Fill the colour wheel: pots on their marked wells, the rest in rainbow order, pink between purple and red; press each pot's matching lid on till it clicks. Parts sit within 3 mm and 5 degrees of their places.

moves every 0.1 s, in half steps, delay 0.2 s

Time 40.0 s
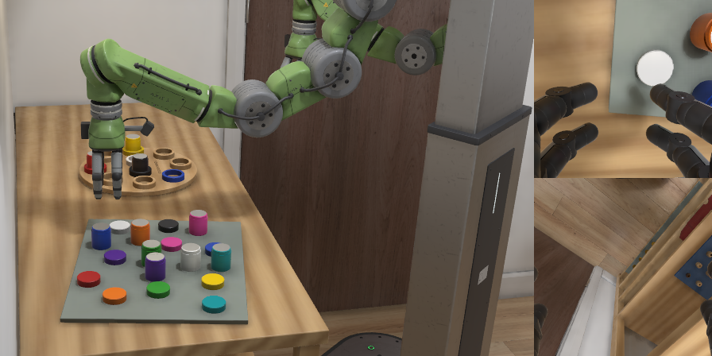C522 R532661795500600500440500420126t518426647i518574647m482574647r482426647e598626770 L431674656500600501512501401040t519528646i518472646m482472646r482528646e503635675

L506502414498496499500
L504506439
L504506468497498501500
L504504489
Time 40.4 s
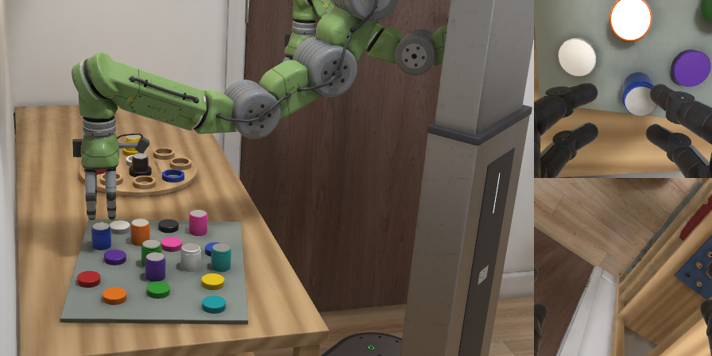C522 R532661795500600500440500420126t518426647i518574647m482574647r482426647e598626770 L431675635501600501515501401040t519528646i518472646m482472646r482528646e500632665

L503500499
hold
hold
hold
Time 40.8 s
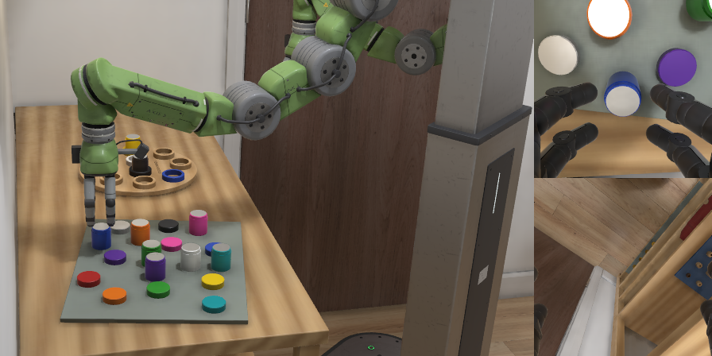C522 R532661795500600500440500420126t518426647i518574647m482574647r482426647e598626770 L431676633500600500516500401040t519528646i518472646m482472646r482528646e500632663

hold
hold
L503498503
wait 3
L503516499
L503532499t500498500i500502500m500502500r500498500
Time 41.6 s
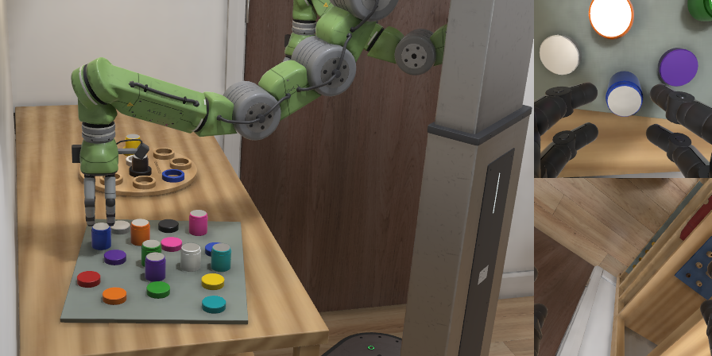C522 R532661795500600500440500420126t518426647i518574647m482574647r482426647e598626770 L431676633500600500516500401040t519528646i518472646m482472646r482528646e500632664

L503538499i500504499m500504499r500496499
L500534500t500491498i500513497m500514497r500486497
L502524501t500496500i500503500m500504500r500496500
L504510501t500493500i500506501m500506501r500494501
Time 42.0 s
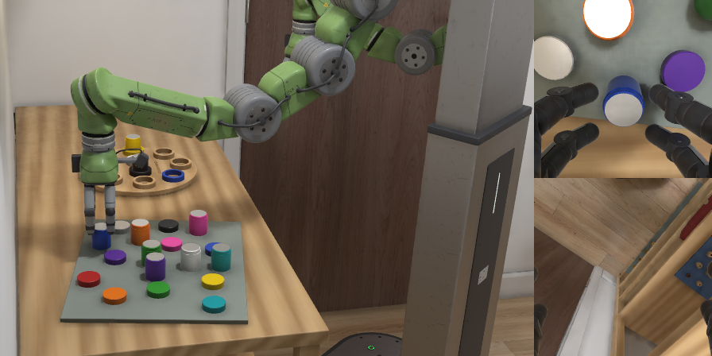C522 R532661795500600500440500420126t518426647i518574647m482574647r482426647e598626770 L431682633500600500516500401037t519527646i518474646m482473646r482526646e501634664

Lt500492501i500506502m500506502r500499502
Lt500497501i500503501m500503501r500497501
Lt500496500i500504500m500505500r500495500
L502500501t500498499i500503499m500503499r500497499
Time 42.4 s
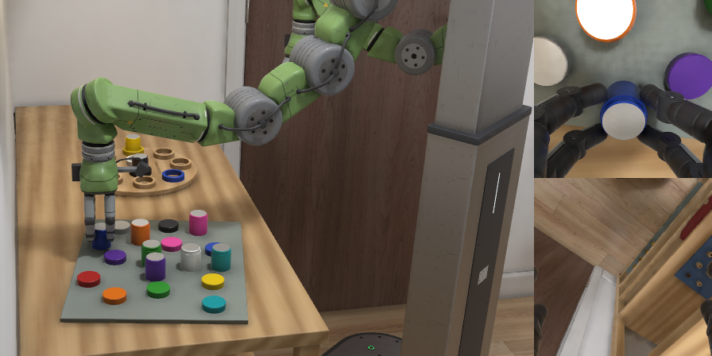C522 R532661795500600500440500420126t518426647i518574647m482574647r482426647e598626770 L431685633500600500516500401021t519518646i518481646m482481646r482519646e501635664

Lt500489496i500516494m500516494r500485494
Lt500481491i500527486m500528486r500474487
L503494503t500477489i500533482m500533482r500469483
L509474513500502500500m500531483
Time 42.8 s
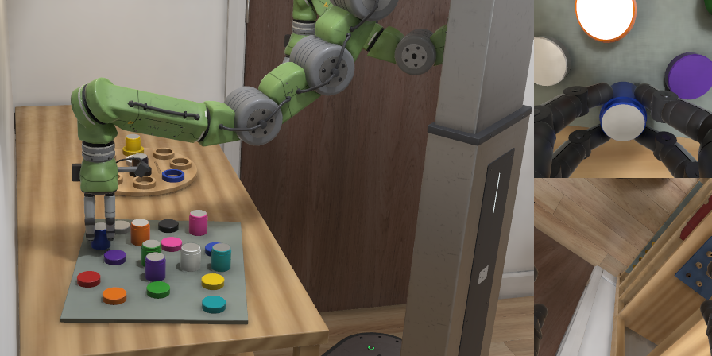C522 R532661795500600500440500420126t518426647i518574647m482574647r482426647e598626770 L431685633500600500516500401014t519515646i518485646m482485646r482516646e501635664

L514450529500504500500t499483492i500526487m500526487r500474487
L520436558500504500500t498487494i500521490m500521490r500479490
L527434582500506500500t498485493i500523489m500523488r500476489
L532452594500506500500t498484492i500525487m500525487r500474487
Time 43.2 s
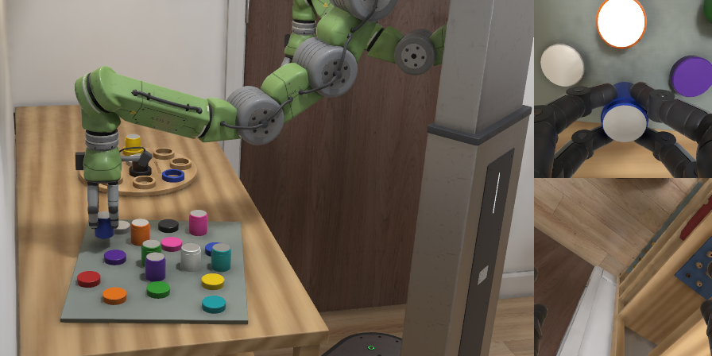C522 R532661795500600500440500420126t518426647i518574647m482574647r482426647e598626770 L433679637500600500514500401010t520513645i518487645m482487645r482515645e502635665

L532472594502506501500t499483492i500526487m500526486r500473487
L530490593503506499500r500474487
L530496593501506498500i500525487
L532500594501506498500
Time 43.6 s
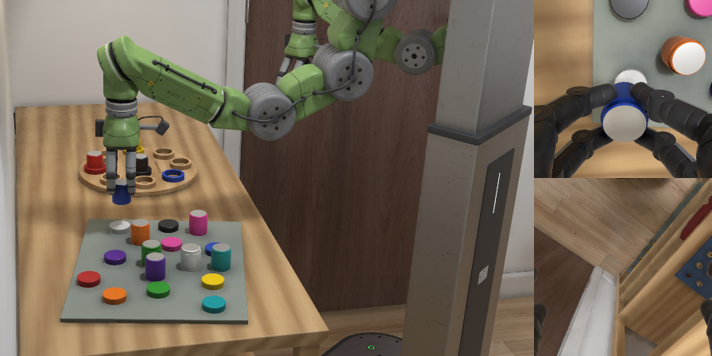C522 R532661795500600500440500420126t518426647i518574647m482574647r482426647e598626770 L439671656499600500510500401009t520513645i518487645m482487645r482515645e509636674

L533498596501506498500t498484492m500525487
L531498595503506499500i500524488r500475488
L531500597503506499500
L531500595503506499500
